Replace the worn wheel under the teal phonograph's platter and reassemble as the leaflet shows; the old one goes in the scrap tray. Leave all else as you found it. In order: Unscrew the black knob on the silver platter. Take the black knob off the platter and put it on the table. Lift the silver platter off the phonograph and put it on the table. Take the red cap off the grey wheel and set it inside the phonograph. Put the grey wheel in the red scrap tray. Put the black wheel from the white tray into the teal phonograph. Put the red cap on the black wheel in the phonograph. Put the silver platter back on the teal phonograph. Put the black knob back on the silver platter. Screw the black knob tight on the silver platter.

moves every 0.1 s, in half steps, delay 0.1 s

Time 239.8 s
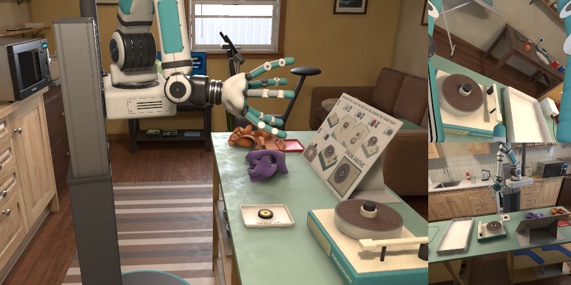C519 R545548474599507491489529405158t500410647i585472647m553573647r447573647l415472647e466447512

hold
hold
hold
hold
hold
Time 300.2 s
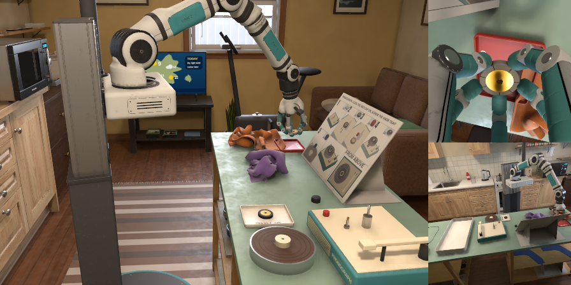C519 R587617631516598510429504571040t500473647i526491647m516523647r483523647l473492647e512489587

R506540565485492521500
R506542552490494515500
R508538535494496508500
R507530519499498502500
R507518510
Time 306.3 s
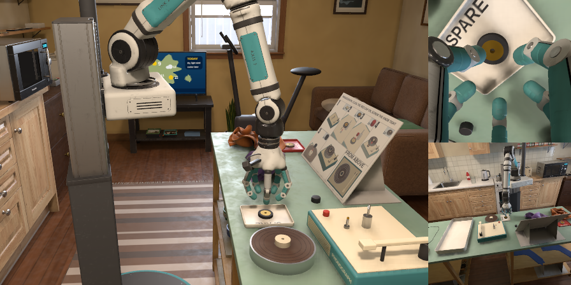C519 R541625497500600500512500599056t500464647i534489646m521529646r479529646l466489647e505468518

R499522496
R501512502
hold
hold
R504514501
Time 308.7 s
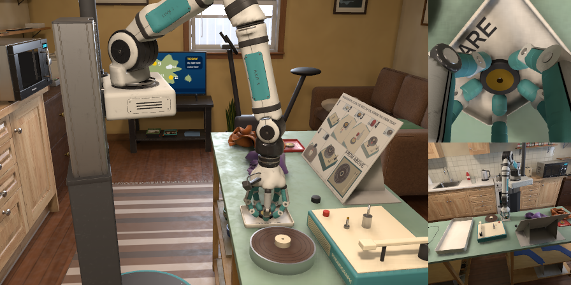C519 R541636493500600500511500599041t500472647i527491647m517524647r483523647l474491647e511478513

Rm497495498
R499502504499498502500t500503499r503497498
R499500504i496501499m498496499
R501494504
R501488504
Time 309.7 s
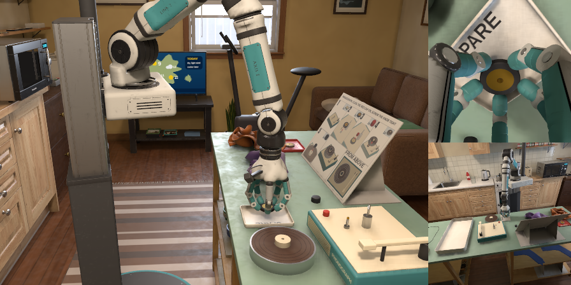C519 R543629493501600500510500599040t500473646i527491646m517523647r484523646l474492646e508473514

R549460466492506488500
R557460457488508478500
R562464454486510471500
R569466450486510473500
R574468446490510480500
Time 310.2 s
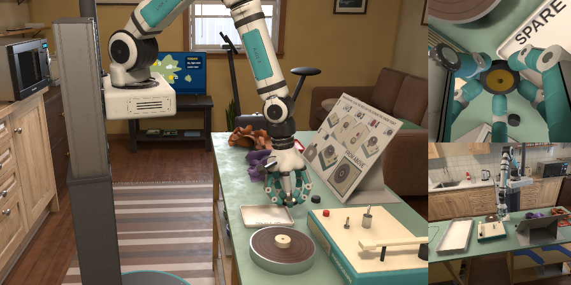C519 R557618481519598491518506598040t500473646i526492646m516523646r483523646l474492646e503468514

R580472443499510496500
R581478442508510514500
R577484448513510523500
R568490452513508525500
R557498457512506522500
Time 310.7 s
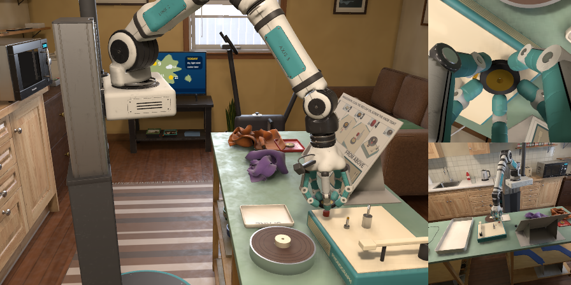C519 R577612465512599494526503597040t500473646i526492646m516523646r483523646l474492646e507475510

R549506461509504518500
R536516473505502511500
R522522488502502506500
R508516498
hold
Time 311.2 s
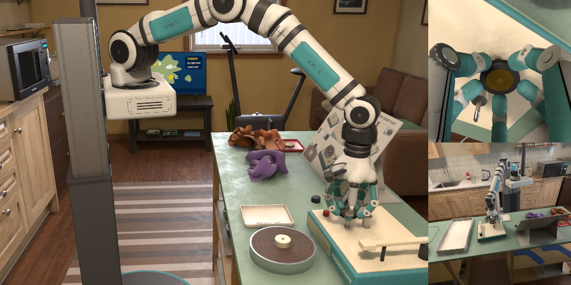C519 R587615457500600500529500596040t500473646i526492646m516523646r483523646l474492646e515493504

hold
hold
R501506502
R501508502
R501512502
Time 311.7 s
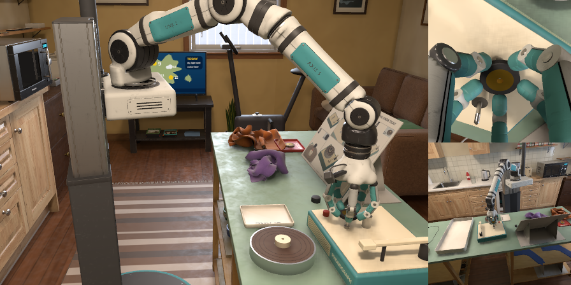C519 R587615457500600500529500596040t500473646i526492646m516523646r483523646l474492646e515493504

R501514502
R501516504
R501516504t500502499i497501499m498496498r504497498
R501516504
R501514502
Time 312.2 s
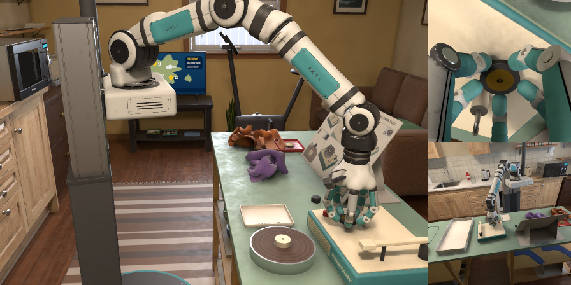C519 R587619457500600500529500596040t500473646i526492646m516523646r483523646l474492646e516496503

R501514504
R501514504
R501510504
hold
hold
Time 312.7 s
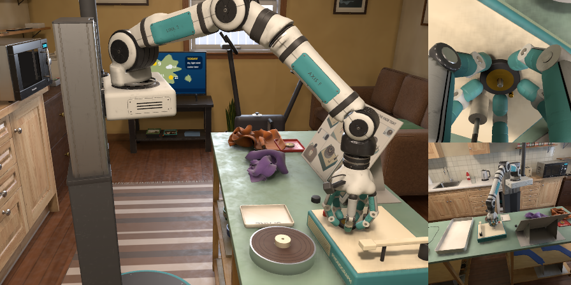C519 R587621457500600500529500596040t500473646i526491646m517523646r484523646l474492646e517498503

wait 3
R499502504m496497499r502496499
hold
hold
Ri497501499m498497499r502497499l503501499
R501502502500502500500t500501500i499500500m499499500r501499500l501500500
R501502502500504500500t500499500i501500500m501500500r500501500l499500500
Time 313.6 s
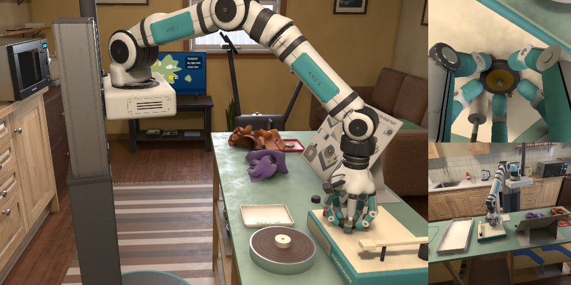C519 R587621457500600500529500596040t500473646i526491646m516523647r483523647l474491646e517497503

Rm501501500
R501498504t500499500i501500500r500501500l499500500
R501494504t500499500i501499500m501501500r499501500l499500500
R501488504t500497500i503499500m502502500r498502500l497499500
R500484506t500496500i503499500
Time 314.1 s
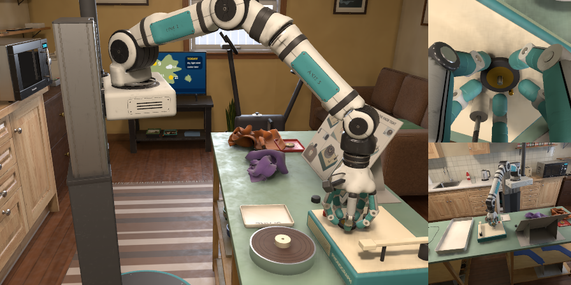C519 R587620457500600500530500595044t500471646i528491646m518524647r482524647l472491647e516497503

R495480514i503499500l497499500
R488480524r499501500
R481482543501500502500
R474488557
R472494557500498500500
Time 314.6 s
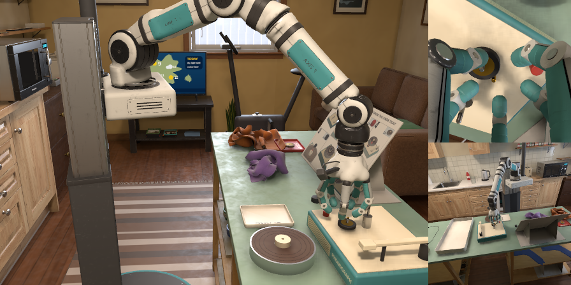C519 R583615463500600500530500595049t500467646i531490647m519526647r481526647l469490647e515490506

R476498548500498500500
R484504533
R492508523501498502500
R497506513
hold
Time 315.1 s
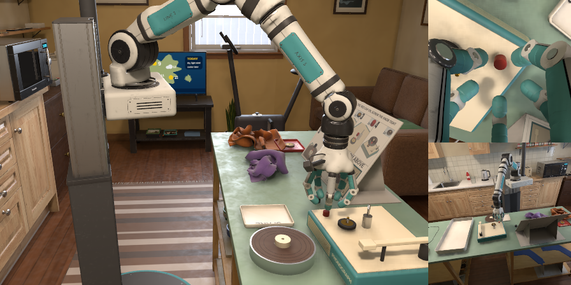C519 R579614472500600500529500596049t500467646i531490647m519526647r481526647l469490647e513482511

hold
R499514502t500501500i499501500m498498500r502498500l502500500
R499524502t500504500i495502500m496495500r504495500l505501500
R499530502
R501530502t500504500i495501500m496495499r503495499l505502500
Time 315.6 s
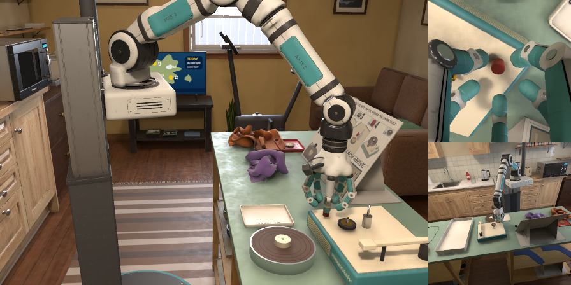C519 R578617473500600500529500596044t500469646i529491647m517524647r483524647l471491647e513484510

R501526502t500504500i495501500m496495499r504495499l505502500
R502518501t500504500i495501500m497495500r503495500l505502500
R501512502t500504500i495502500m497496500r503496500l505502500
Rt500504500i495502500m497496500r503496500l505502500
Rt500504500i495502500m497496500r503496500l505502500
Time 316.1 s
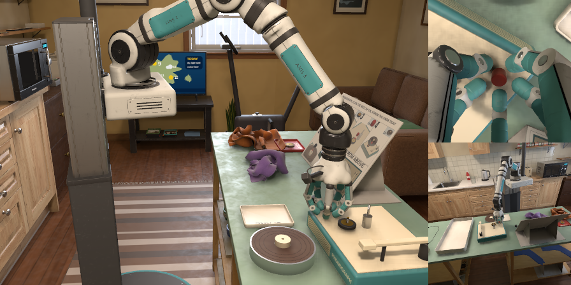C519 R578622472500600500529500596029t500475646i522493647m513517647r487518647l478493647e515487509

R501502504500498500500t500504500i495502500m497496500r503496500l505502500
Rt500504500i495502500m497496500r503496500l505501500
R501502504500498500500t500504501i495502500m497495500r503496500l506501500
R501502504500496500500t500504501i495502500m497495500r503496500l506502500
Rt500505500i494502500m497496500r503496500l506502500
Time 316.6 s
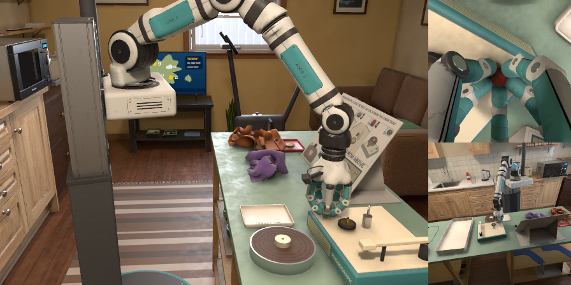C519 R578622472500600501527499596016t500481647i516495647m509512647r491512647l485495647e515487509

R501502502498498501500t500506499i499500499m499499499r503496499l501501499
R501502502498498501500t500502499i496501498m497497498r502498499l504502498
R501500504t500504497i492502495m494493495r505494495l509503495
R501496504t500507496i487504493m492489493r507490493l514504493
R502492501t500508495m491488492r507489492l514504492
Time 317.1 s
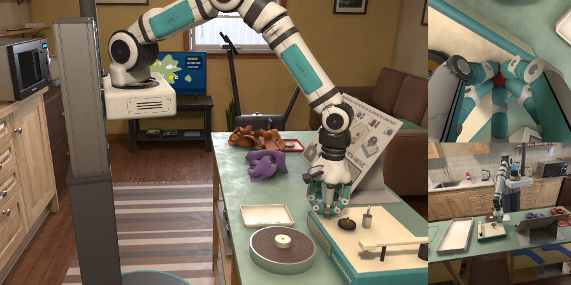C519 R578622472500600500525500597012t500484647i514495647m508511647r492511647l486496648e515487509

R504488499t500508496i487505493m492489493
R509486489r507491494
R515486479500502500500
R522484467500504500500
R526482458500504500500
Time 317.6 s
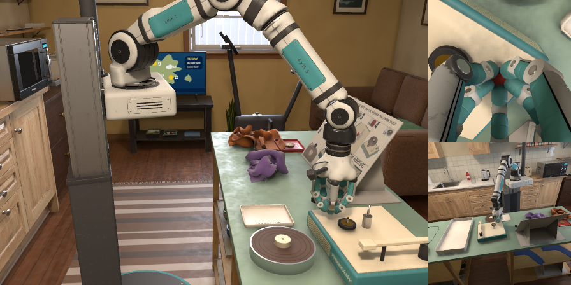C519 R580618469500600500526500597011t500484646i514496647m508510647r493510647l487496647e514486509

R525486456
R524490460500502500500
R519498472
R514502482498502501500
R506504492
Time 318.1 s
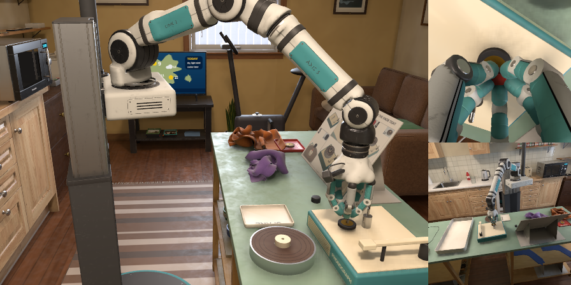C519 R586615458500600501528499596011t500484646i514496647m508510647r493510647l487496647e515492504

hold
hold
hold
R502506506t500510495i484506490m490486490r509487491l517505490
R502508508t500519488i472509480m483476479r516478480l529509479
R502510506t500528480i462513465m476467464r523469466l539512464
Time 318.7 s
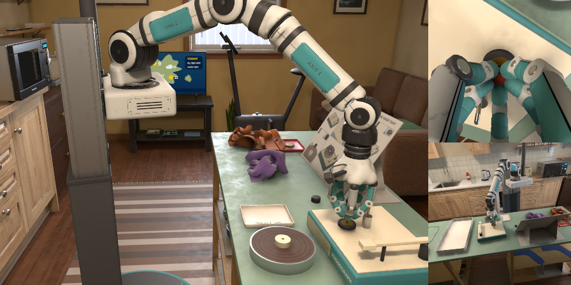C519 R587615457500600500529500596011t500485646i514496647m508510647r493510647l487496647e515494504

R501512504
R501514504
R501512504t500528479i462512465l539510464
R499510504i461511465m476468464r523470466l540510464
R499510502
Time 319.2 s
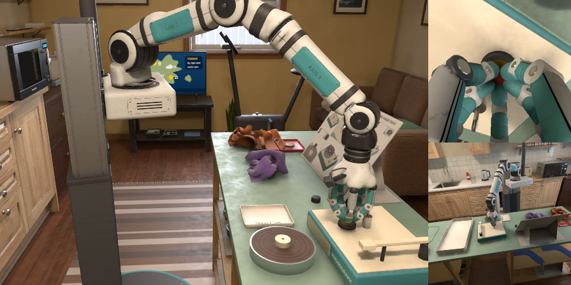C519 R587618457500600500529500596009t500485646i513497646m507509647r493509646l487497647e516495504

R501510502i461511464m476467463r523469466l540510463
R501510504
R499512504
R499514504
R499518504
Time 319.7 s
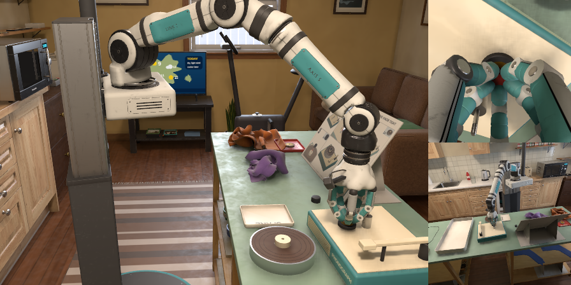C519 R587619457500600500529500596009t500485646i513498646m507509647r493509646l487497647e516496504

R499518502
R499518502i461509464r524470466l540509463
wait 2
R499514504t500515491i477505485m486481484r514482485l523505484
R499510504t500501500i499500500m499500500r500499500l501500500
R499506504500498500500t500499500i501500500m500501500r499500500l499500500
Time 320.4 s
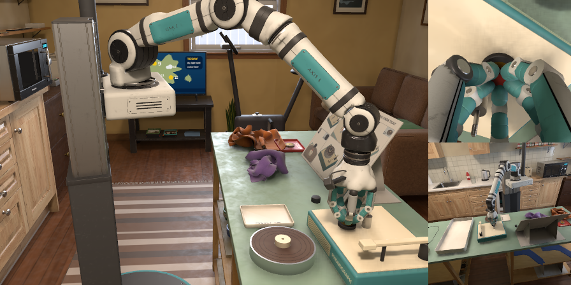C519 R587619457500600500529500596009t500485646i513497646m507509647r493509646l487497647e516497503

R499504502500496500500
Rt500500499i500501499m500500499r500500499l500500499
R499502504500498500500t500499499i500500499m500500499r500500499l500500499
R499498504t500495499i504499499m503503499r498504499l496498499
R499492504t500490500i509496499m507509499r494509499l490496499
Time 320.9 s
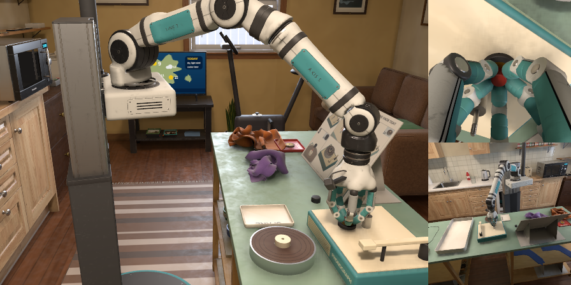C519 R587619457500600500527500596014t500483646i516497647m508512647r491511646l485496647e516496503

R499484504t500488501i512495500m509512500r491513500l486495499
R497478503498498501500t500488501i512495501m509512500r491512501l487495500
R479476498497494497500t500489501i511495501m507510501r492511501l489496501
R457476493493490491500t500489500i511496500m507509500r494509501l490497501
R435484489490486486500t500489500i511496500m507509500r494509500l490497500
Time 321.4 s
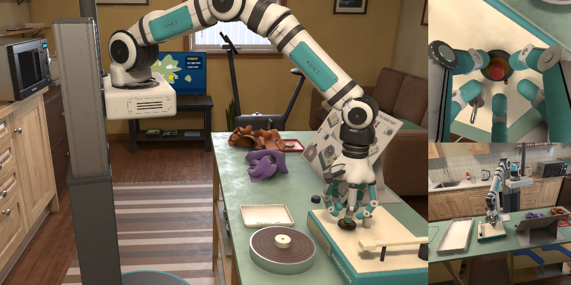C519 R585614457501600499524500597046t500468647i529491647m518524646r482525646l471491646e514490504

R422494488485480483500t500489500i511496500m507510500r493509500l489496500
R411502487486472487500t500492500i509497500m506508500r494508500l491497500
R405508485491468496500t500496500r496505500
R408518484499470511500
R419524485507476519500
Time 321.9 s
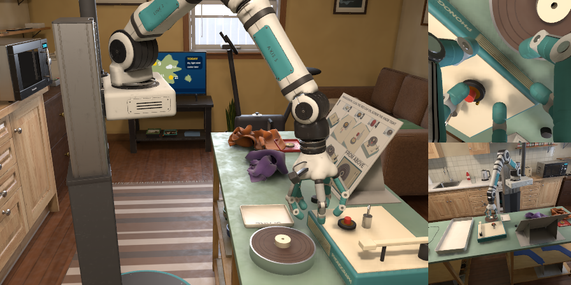C519 R563612452514599491503509600075t500454647i542486646m526536647r474536647l457486647e501473503

R434530487512482520500
R450534491511486516500
R470534496505490511500
R485528500502494506500
R495516504
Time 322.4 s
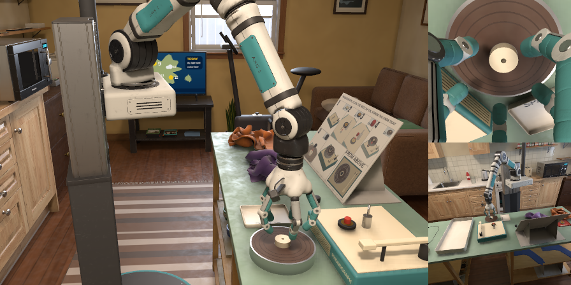C519 R546619449501600500486500599076t500454647i544486646m527537646r473537647l456486647e499477496

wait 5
R503502503
hold
hold
hold
R501514502t500504500i497501500m498497500r502497500l503501500
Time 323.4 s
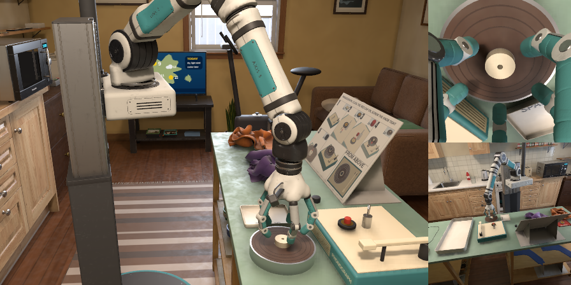C519 R546621449500600500485500599076t500454647i544486646m527537646r473537647l456486647e499478496

R501524504t500507500i494502500m496495500r504495500l507502500
R501530504t500510500i491503500m494492500r506492500l510503500
R501530504t500511500i489503500m493491500r507491500l511504500
R501526504t500511500i489503500m493491500r507490500l511504500
R499520504t500512500i489504500m493490500r507490500l512504500
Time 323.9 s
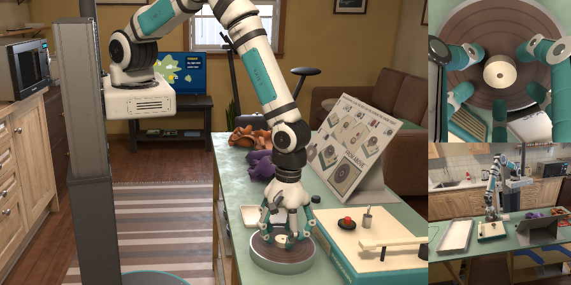C519 R546627449500600500485500599058t500463647i536488646m522530647r478530647l465489647e501482494

Rt500512500i489504500m493490500r507490500l512504500
R501506502t500504498i496502498m497496498r503496498l505501498
R503504503500498500500t500513494i482506491m489485491r511485491l518505491
R501502504t500520488i473508483m483477482r517477482l528509481
R501500504500498500500i474508484r516478484
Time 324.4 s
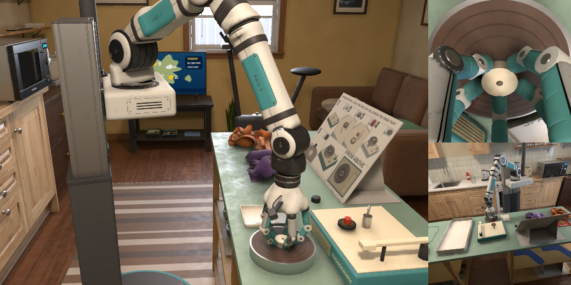C519 R546629449500600500484500599033t500476646i523493645m515520645r486519645l476492646e502484493

R501500502500496500500
Rl526510483
R501498502498498501500
R501496504
R503492503
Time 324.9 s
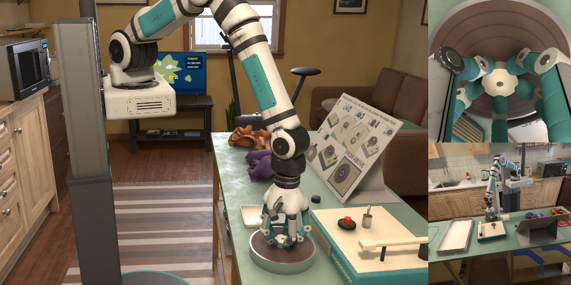C519 R545630449500600500482500598030t500478645i522494644m514519645r487518645l478492645e502483493

R503488503
R503484503
R501476504500498500500
R501472504t500521487i471507481m481476480r517476481l529512479
R505464505501496502500t500524485i468508477m479473477r519473477l533513476
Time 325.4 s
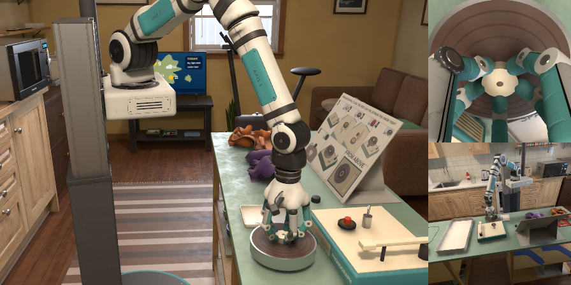C519 R546626449501600500481500598030t500478645i522494644m514519645r487518645l478492645e501481495

R514454505501494502500t500526483i465509474m477471473r521470474l536514472
R524442506500490500500
R536432509500486500500l535514472
R553430512500482500500
R571434516501478502500
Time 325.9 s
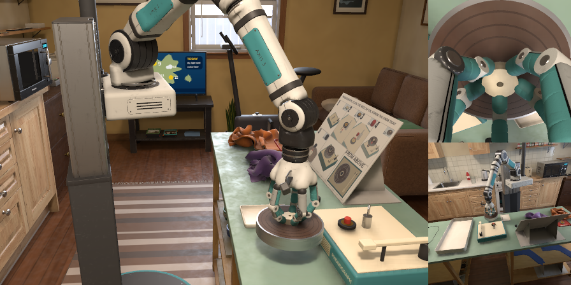C519 R550612450500600500474500596029t500478645i522494644m514519645r487518645l478493645e498474499

R586444518501474502500
R593454520500472500500
R595466521500474500500
R597474521500474500500
R601486520500474500500
